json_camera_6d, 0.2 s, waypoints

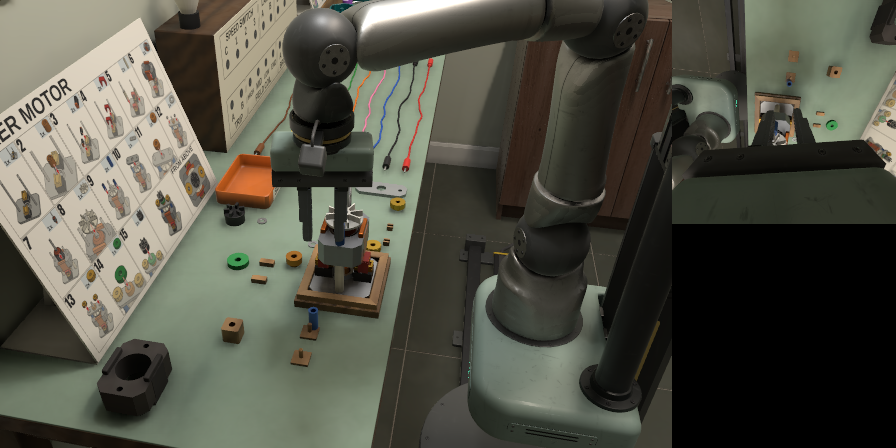R -15 6 767, 0 81 58, -100 0 0, 26. Camera 597, 0 -81 -58
{"arm": {"position": [-0.015, 0.006, 0.767], "rotation": [0.001, 0.580, -0.815, -1.000, 0.000, -0.002], "gripper": 0.026}}

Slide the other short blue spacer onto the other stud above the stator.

{"arm": {"position": [-0.027, 0.053, 0.782], "rotation": [0.115, 0.575, -0.810, -0.993, 0.059, -0.098], "gripper": 0.026}}
